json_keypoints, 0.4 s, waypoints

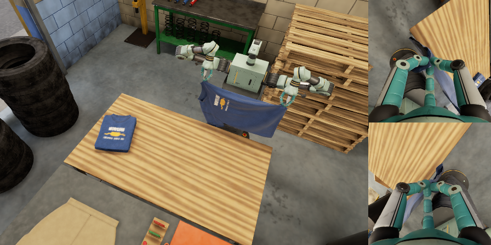R 327 -272 453, 37 0 -93, -93 -7 -37, 0, tips 0 -8 144, 1 8 142, -7 -2 142. L 325 328 453, 38 0 -93, 93 0 38, 3, tips 0 9 144, 9 -5 144, -8 -4 143. Base. Camera 1591 62 1604, -57 -21 -80, -40 91 4
{"right": {"points": [282.5, -272.6, 564.8, 336.6, -271.4, 457.2, 318.0, -272.8, 449.7], "thumb": [0.0, -7.8, 144.3], "index": [1.0, 7.9, 142.2], "middle": [-6.8, -2.1, 142.2]}, "left": {"points": [279.5, 327.9, 564.1, 335.3, 327.7, 457.3, 314.4, 327.6, 448.8], "thumb": [0.0, 8.9, 143.8], "index": [8.6, -5.1, 143.6], "middle": [-8.0, -4.0, 143.2]}, "base": [0.0, 0.0, 0.000]}

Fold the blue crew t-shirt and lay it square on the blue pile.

{"right": {"points": [282.0, -272.3, 519.3, 353.1, -270.0, 418.6, 300.9, -273.9, 397.6], "thumb": [0.0, 20.0, 123.5], "index": [-25.1, -14.6, 112.6], "middle": [25.6, -15.1, 112.1]}, "left": {"points": [278.7, 327.9, 519.3, 348.5, 327.9, 418.3, 299.9, 327.6, 398.4], "thumb": [0.0, -17.5, 124.7], "index": [-23.4, 13.6, 113.1], "middle": [23.4, 13.7, 113.1]}}
